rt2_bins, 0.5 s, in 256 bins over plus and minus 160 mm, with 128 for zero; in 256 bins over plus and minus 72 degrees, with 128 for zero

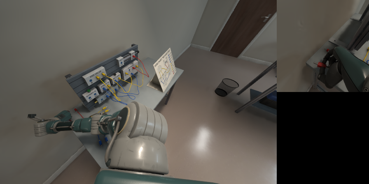R 658 -357 784, 45 -14 -88, -30 -95 0, 2, tips 18 34 106, 19 58 107, 6 44 63, -10 42 56, -22 41 51. Base. Head -85 48. Camera 63 -81 1451, 6 -67 -74, -100 -9 0

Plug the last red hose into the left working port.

0 78 131 218 127 124 144 255 128 130 127 128 125 127 128 128 128 127 129 127 128 129 127 128 128 128 128 128
